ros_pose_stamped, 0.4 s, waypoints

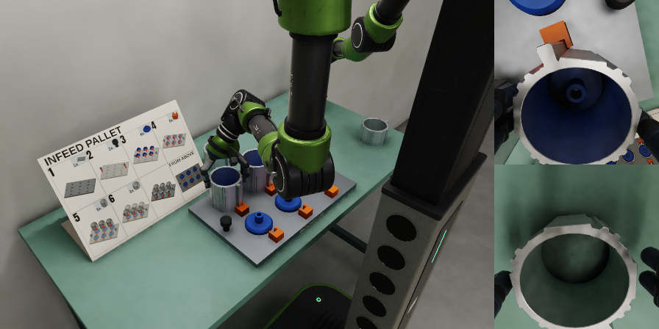R 551 -515 53, 0 0 -100, -98 -20 0, 113, tips 0 -65 145, 12 65 147, -12 64 147. L 383 130 107, -3 1 -100, 47 88 -1, 88, tips 0 53 145, 12 -52 147, -12 -53 147. Base. Camera -265 731 864, 53 -57 -62, -73 -68 0
right_pose: {position: {x: 0.5505, y: -0.5145, z: 0.0527}, orientation: {x: -0.774, y: 0.633, z: 0.000, w: 0.001}}
right_gripper: {position: 0.1129}
right_thumb: {thumb_x: 0.0000, thumb_y: -0.0655, thumb_z: 0.1454}
right_index: {index_x: 0.0115, index_y: 0.0647, index_z: 0.1468}
right_middle: {middle_x: -0.0115, middle_y: 0.0643, middle_z: 0.1466}
left_pose: {position: {x: 0.3829, y: 0.1296, z: 0.1066}, orientation: {x: -0.240, y: -0.971, z: -0.001, w: 0.017}}
left_gripper: {position: 0.0879}
left_thumb: {thumb_x: 0.0000, thumb_y: 0.0525, thumb_z: 0.1453}
left_index: {index_x: 0.0115, index_y: -0.0524, index_z: 0.1468}
left_middle: {middle_x: -0.0115, middle_y: -0.0526, middle_z: 0.1470}
base: {forward: 0.0000, left: 0.0000, turn_left: 0.000}

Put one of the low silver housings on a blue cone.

right_pose: {position: {x: 0.5510, y: -0.5146, z: 0.0518}, orientation: {x: -0.774, y: 0.633, z: 0.000, w: 0.001}}
right_gripper: {position: 0.0751}
right_thumb: {thumb_x: 0.0000, thumb_y: -0.0458, thumb_z: 0.1454}
right_index: {index_x: 0.0115, index_y: 0.0457, index_z: 0.1468}
right_middle: {middle_x: -0.0115, middle_y: 0.0447, middle_z: 0.1466}
left_pose: {position: {x: 0.3832, y: 0.1293, z: 0.1091}, orientation: {x: -0.240, y: -0.971, z: -0.002, w: 0.017}}
left_gripper: {position: 0.0948}
left_thumb: {thumb_x: 0.0000, thumb_y: 0.0568, thumb_z: 0.1451}
left_index: {index_x: 0.0115, index_y: -0.0563, index_z: 0.1466}
left_middle: {middle_x: -0.0115, middle_y: -0.0565, middle_z: 0.1468}
